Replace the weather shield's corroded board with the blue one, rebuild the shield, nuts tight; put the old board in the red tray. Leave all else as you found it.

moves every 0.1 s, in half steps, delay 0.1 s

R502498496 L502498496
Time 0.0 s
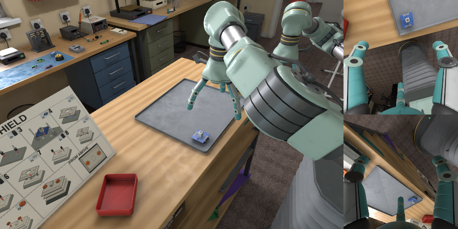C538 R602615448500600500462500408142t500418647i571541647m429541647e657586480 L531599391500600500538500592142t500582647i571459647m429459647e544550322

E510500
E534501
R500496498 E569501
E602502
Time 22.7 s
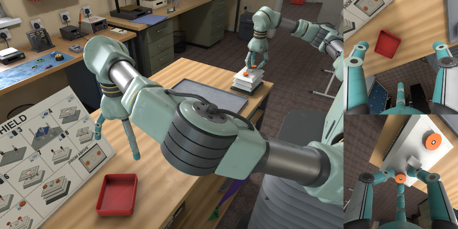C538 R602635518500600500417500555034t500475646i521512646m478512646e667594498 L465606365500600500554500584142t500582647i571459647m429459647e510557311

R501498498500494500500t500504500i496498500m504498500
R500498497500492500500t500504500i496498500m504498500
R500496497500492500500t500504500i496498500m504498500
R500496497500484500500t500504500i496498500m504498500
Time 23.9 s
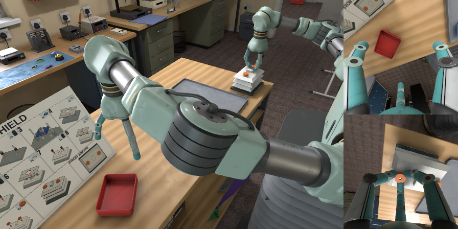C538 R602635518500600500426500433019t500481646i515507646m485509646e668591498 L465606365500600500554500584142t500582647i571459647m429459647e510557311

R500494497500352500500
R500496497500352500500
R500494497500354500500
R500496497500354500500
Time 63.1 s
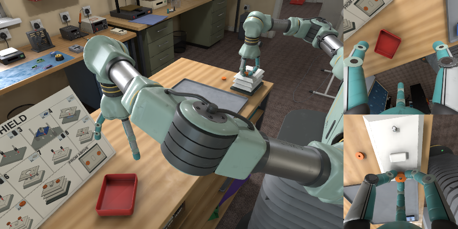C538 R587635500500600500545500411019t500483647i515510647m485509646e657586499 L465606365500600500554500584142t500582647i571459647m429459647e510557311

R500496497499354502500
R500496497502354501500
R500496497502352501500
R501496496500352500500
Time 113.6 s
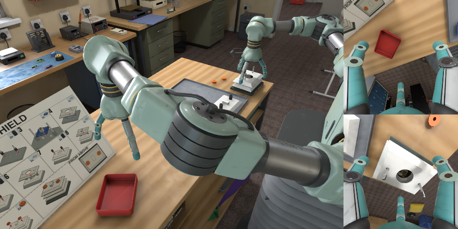C538 R592644507500600500564500577142t500419646i570541646m430540647e663585498 L464606365500600500554500584142t500582647i571459647m429459647e510557311

R500520497
R501514498
R503508497
R503506497
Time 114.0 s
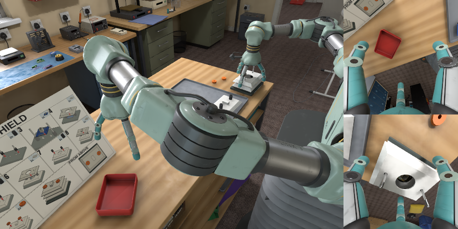C538 R592648507500600500564500577142t500419646i570541646m430540647e663586498 L464606365500600500554500584142t500582647i571459647m429459647e510557311

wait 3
Rt500506500i496498500m504498500
Rt500507500i495497500
Rt500506500m504498500
Rt500503500i496498500m504498500
Rt500502500i496497500m504498500
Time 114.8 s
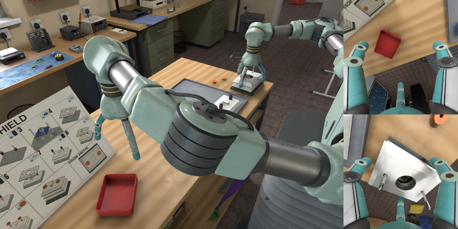C538 R592648507500600500564500577133t500426646i565538647m435537647e663586498 L464606365500600500554500584142t500582647i571459647m429459647e510557311

Rt500502500i496497500m504498500
Rt500502500i496498500m504498500
Rt500503500i496498500m504498500
Rt500503500i496498500m504498500
Rt500503500i496498500m504498500
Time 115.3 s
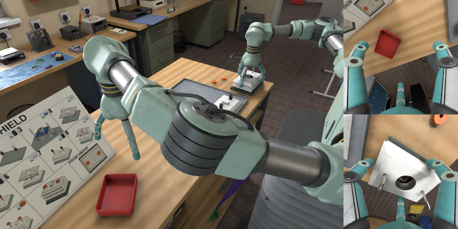C538 R592648507500600500564500577121t500430647i559534647m441534647e663586498 L464606365500600500554500584142t500582647i571459647m429459647e510557311

Rt500503500i500501500m499500500
Rt500503500i500501500m499501500
Rt500499500i498499500m501500500
Rt500502501i492495501m508496501
R501494498t500504501i491495501m509495501
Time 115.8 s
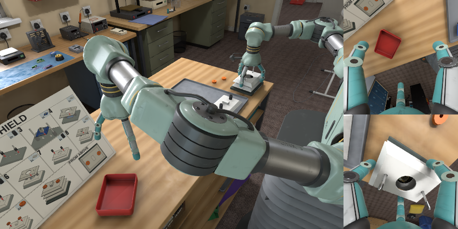C538 R592648507500600500564500577120t500433647i559534646m440534647e663586498 L464606365500600500554500584142t500582647i571459647m429459647e510557311

R501474498t500505501i491495501m509495501
R500448500
R500426500m508497501
R498416496i492497501
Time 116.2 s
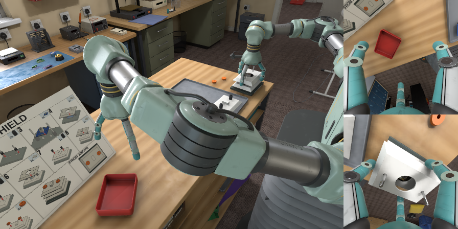C538 R592643507500600500564500577116t500433647i557532646m442532647e663584498 L464606365500600500554500584142t500582647i571459647m429459647e510557311

R492414485
R478420468
R455446442
R433474418
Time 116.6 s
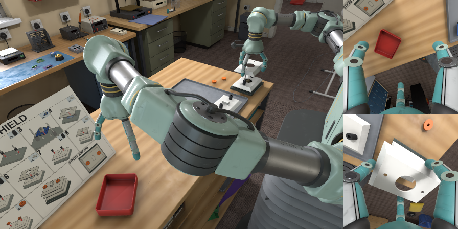C538 R591631505500600500564500577116t500434647i557532646m442532647e661579498 L465606365500600500554500584142t500582647i571459647m429459647e510557311

R419496404
R415504400
R414514401500502500500
R417526404
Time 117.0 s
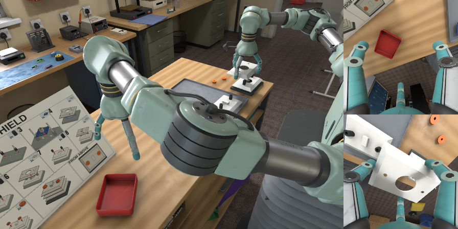C538 R578628490500600500564500577116t500434647i557532646m442532647e648576498 L464606365500600500554500584142t500582647i571459647m429459647e510557311

R420544409
R426558415
R435564425
R449562437499502502500
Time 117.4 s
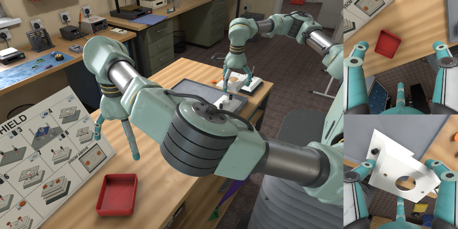C538 R562637472501600501565499576116t500434647i557532646m442532647e626581495 L464606365500600500554500584142t500582647i571459647m429459647e510557311

R466548460
R484532478
R497516492
hold
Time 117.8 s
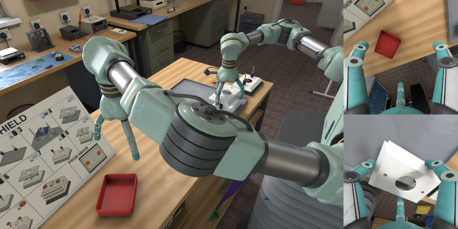C538 R556645465500600500566500576116t500434647i557532646m442532647e620585494 L464606365500600500554500584142t500582647i571459647m429459647e510557311

hold
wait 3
R503498500
R504498501i491498501m509498501
hold
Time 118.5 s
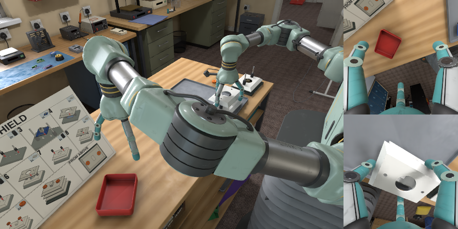C538 R556646465500600500566500576116t500434647i557532646m442532647e621585494 L464606365500600500554500584142t500582647i571459647m429459647e510557311

hold
hold
R501510498
R501524498499500502500
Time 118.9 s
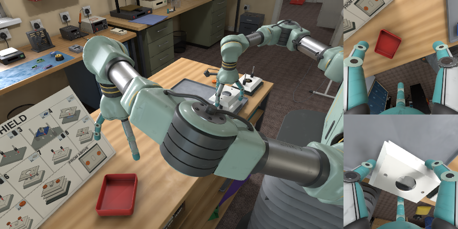C538 R556646465500600500566500576116t500434647i557532646m442533647e621586494 L464606365500600500554500584142t500582647i571459647m429459647e510557311

R501530498
R501526498497500503500
R501518498
R501512498
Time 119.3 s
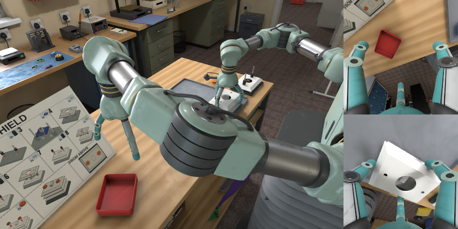C538 R556651465499600499566501575116t500434647i557532646m442533647e621589494 L464606365500600500554500584142t500582647i571459647m429459647e510557311

R501508498
R501506498
R503504497
R503502497499500502500
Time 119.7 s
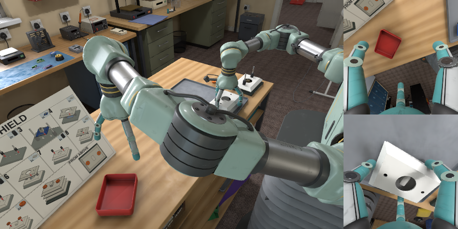C538 R556653465499600499566502576116t500434647i557532646m442533647e621590494 L464606365500600500554500584142t500582647i571459647m429459647e510557311

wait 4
Rt500502500i493498501m507498501
R501496498t500501500i498499500m502499500
Rt500499500i501500500m499500500
R503494497t500498500i502501500m498501500
R504494498t500496500i503502500m497502500
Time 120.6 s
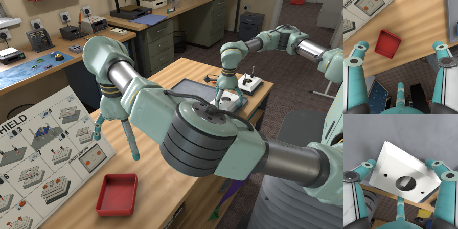C538 R556653465498600498566503576117t500434647i558533646m442533646e621591494 L464606365500600500554500584142t500582647i571459647m429459647e510557311

R504492498t500495500i503502500m497502500
R503486500t500488500i510506500m491506500
R501478498i510506500m491506500
R500468500i507505500
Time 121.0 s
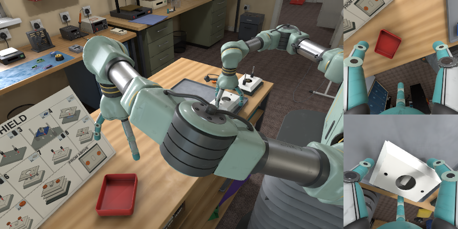C538 R556652465498600498565503576135t500424647i566537646m434538647e622590494 L464606365500600500554500584142t500582647i571459647m429459647e510557311

R501462498t500498499
R501468498
hold
R503494500t500499500
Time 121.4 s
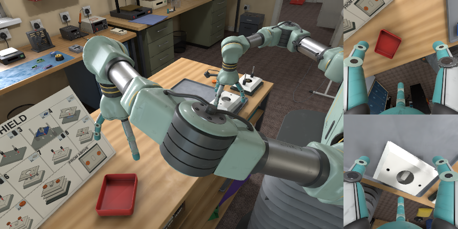C538 R556647465498600498566503575142t500420646i570541646m430541646e622587494 L464606365500600500554500584142t500582647i571459647m429459647e510557311

hold
hold
R509474511t500505500i496498500m504498500
R520452523t500513500i489494500m511494500
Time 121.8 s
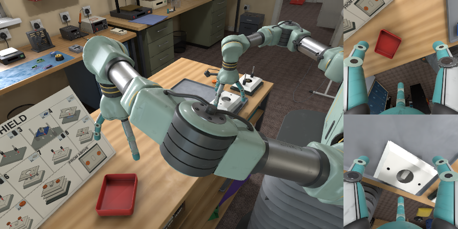C538 R556646465498600498565503576142t500419647i570541646m430540646e622586494 L464606365500600500554500584142t500582647i571459647m429459647e510557311

R540430545i489494500m510494500
R560428562501500498500t500509500i490494500m510494500
R572432578501498498500t500506500i490494500m510494500
R579442587t500505500i490494500m510494500
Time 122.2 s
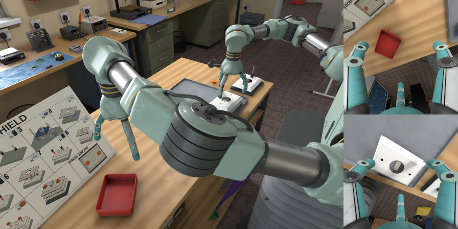C538 R563635473498600498565502576117t500433647i557533647m443533647e633579496 L464606365500600500554500584142t500582647i571459647m429459647e510557311

R583456593t500505500i490494500m510494500
R589470596501500498500t500506500i490494500m510494500
R590484594t500507500i490494500m510494500
R590496594503498497500t500509500i490494500m510494500
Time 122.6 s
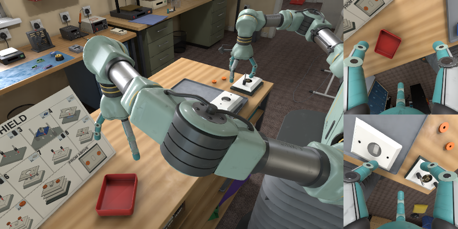C538 R578628490499600498565502576093t500440647i545526647m455526647e650577498 L464606365500600500554500584142t500582647i571459647m429459647e510557311

R592500596t500509500i490494500m510494500
R591500597t500509500i490494500m510494500
R583500590t500508500i490494500m511494500
R571504577t500511500i489494500m511494500
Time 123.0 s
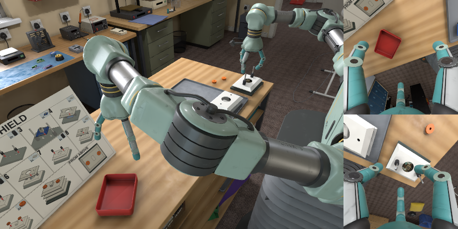C538 R591628506499600499564501577071t500450647i535520647m465520647e661578497 L464606365500600500554500584142t500582647i571459647m429459647e510557311

R549504556t500512500i489494500m511494500
R531504535t500512500i495497500m505497500
R515502516t500513500i495497500m505497500
Rt500513500
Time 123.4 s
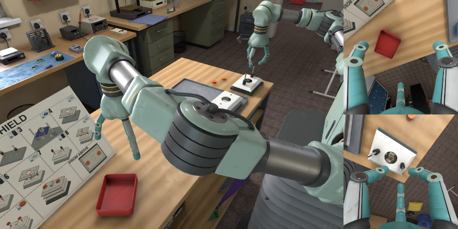C538 R602630518500600499564501577043t500465647i523514647m477513647e669580497 L465606365500600500554500584142t500582647i571459647m429459647e510557311

Rt500510497i485491494m515491494
R501496496501500498500t500503500i499499500m501499500
Rt500501500
hold
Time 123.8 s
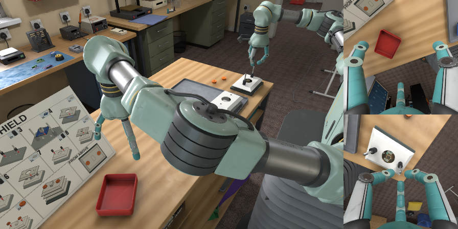C538 R602630518500600499564501577022t500476645i515508644m485508644e669580497 L464606365500600500554500584142t500582647i571459647m429459647e510557311

R500496497m497502501
hold
R500496497
R498496496
hold
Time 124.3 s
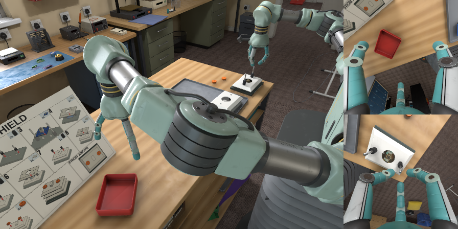C538 R602630518500600500564500577031t500476646i520512647m480512647e668580497 L464606365500600500554500584142t500582647i571459647m429459647e510557311

hold
hold
R503518497
R503540497
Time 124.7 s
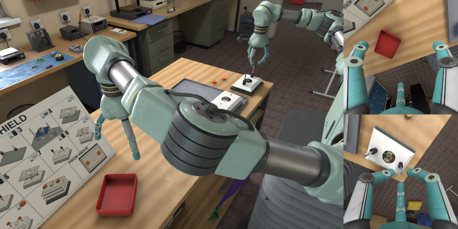C538 R602630518500600500564500577031t500476646i520512647m480512647e668580497 L464606365500600500554500584142t500582647i571459647m429459647e510557311

R504558498
R503560500
R501552498
R501540498
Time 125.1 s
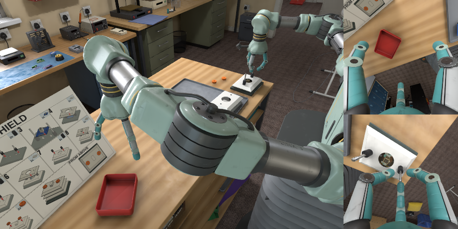C538 R602640518501600500564500577032t500476646i521512647m479512647e669584497 L464606365500600500554500584142t500582647i571459647m429459647e510557311

R500526497
R500518497502500501500
R500512497
R500508497
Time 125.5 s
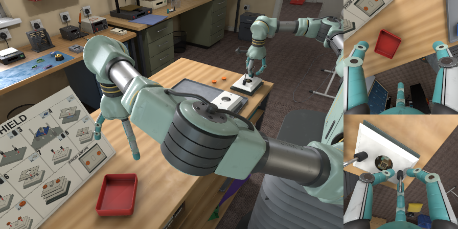C538 R602645518500600500564500577032t500476646i521512647m479512647e669586497 L464606365500600500554500584142t500582647i571459647m429459647e510557311

hold
R501502496
hold
hold
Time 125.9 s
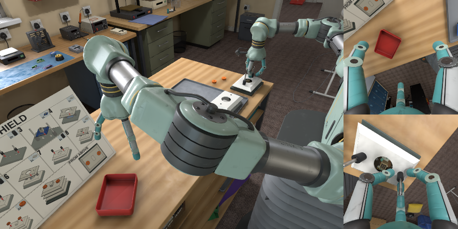C538 R602647518500600500564500577032t500476646i521512647m479512647e669587497 L464606365500600500554500584142t500582647i571459647m429459647e510557311

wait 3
Rt500504500i495497500m505497500
hold
Rt500504500m505497500
Rt500504501i495497500m505497500
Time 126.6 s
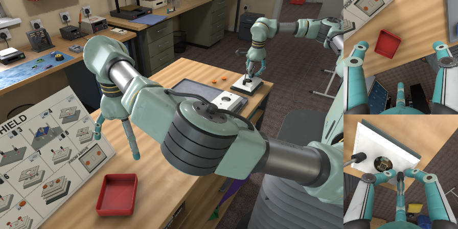C538 R602647518500600500564500577022t500480646i516509647m484509647e669587497 L464606365500600500554500584142t500582647i571459647m429459647e510557311

Rt500504500i495497500m505497500
Rt500505500i495497500m505497500
Rt500506500i495497500m505497500
Rt500505500i499499499m501499499
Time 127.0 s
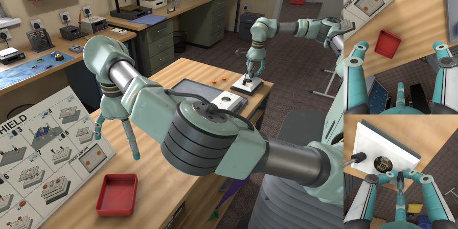C538 R602647518500600500564500577013t500484647i512507647m488507647e669587497 L464606365500600500554500584142t500582647i571459647m429459647e510557311

Rt500502499i496498498m505498498
Rt500505497i491495495m509495495
Rt500506496i489494494m510494494
Ri490495495
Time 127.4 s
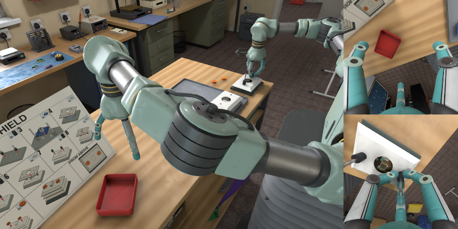C538 R602647518500600500564500577011t500485647i511506647m489506647e669587497 L464606365500600500554500584142t500582647i571459647m429459647e510557311

Rm509495495
hold
R501482498
R501458498
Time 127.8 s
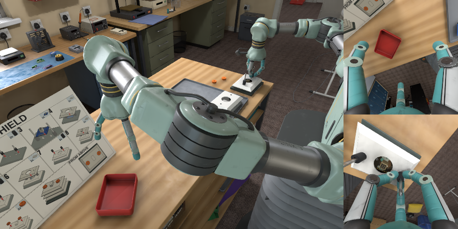C538 R602647518500600500564500577011t500485646i511506647m489506647e669587497 L464606365500600500554500584142t500582647i571459647m429459647e510557311

R500434497
R501418496
R497412495
R490410494
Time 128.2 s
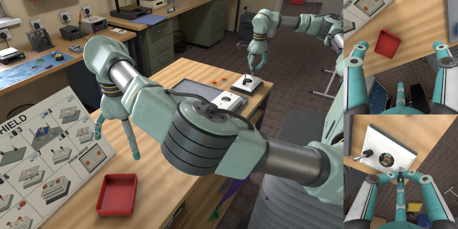C538 R602634518500600500564500577011t500485646i511506647m489506647e669582497 L465606365500600500554500584142t500582647i571459647m429459647e510557311

R464432487e453458502
R427472477
R397512469
R380538465
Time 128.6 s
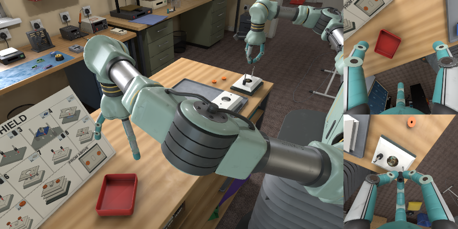C538 R594626516500600500564500577011t500485646i511506647m489506647e663577497 L465606365500600500554500584142t500582647i571459647m429459647e510557311

R377544462
R377542462
R380540462
R383542464
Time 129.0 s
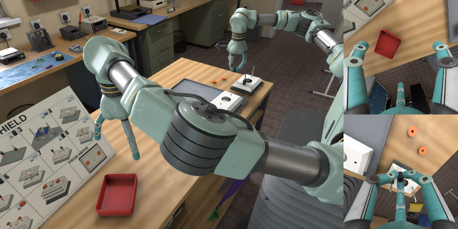C538 R569635509501600500564500577011t500485646i511506647m489506647e639579497 L464606365500600500554500584142t500582647i571459647m429459647e510557311

R383544464
R381542466
R386538467
R397536472
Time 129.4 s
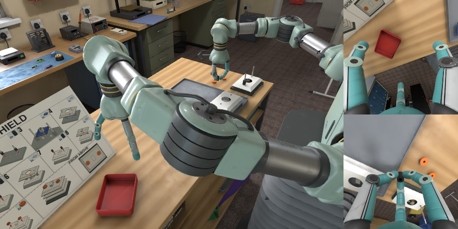C538 R550642503501600500564500577011t500485646i511506647m489506647e623582494 L464606365500600500554500584142t500582647i571459647m429459647e510557311

R420528476
R446518483
R471508488
Rm509497496
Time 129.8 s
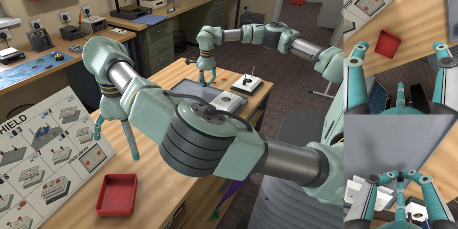C538 R536647500501600500564500577011t500485646i511506647m489506647e607585488 L464606365500600500554500584142t500582647i571459647m429459647e510557311

hold
hold
hold
hold
hold
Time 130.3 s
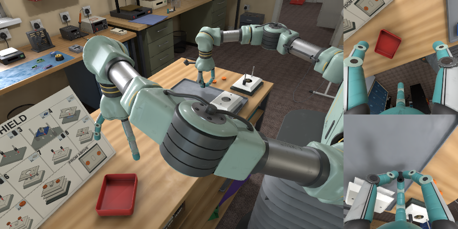C538 R536648499500600500564500577011t500486646i511506647m489507647e606586487 L464606365500600500554500584142t500582647i571459647m429459647e510557311

R506498500
hold
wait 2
R501512498
R500524497
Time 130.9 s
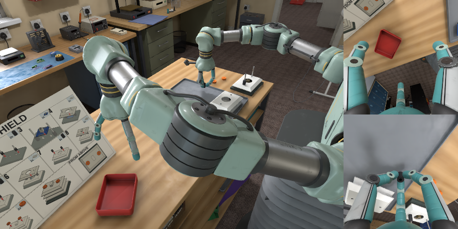C538 R536648499500600500564500577011t500486646i511506647m489507647e606586487 L464606365500600500554500584142t500582647i571459647m429459647e510557311

R501530496
R503526497
R504520495
R504514498
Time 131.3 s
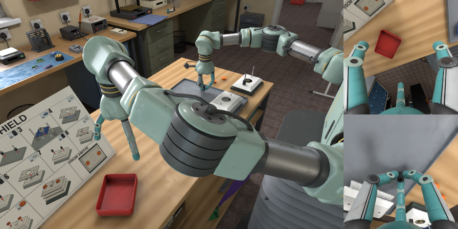C538 R536653499500600500564500577011t500486646i511506647m489507647e606588487 L464606365500600500554500584142t500582647i571459647m429459647e510557311

R503508497
R503506497
R503504497
hold
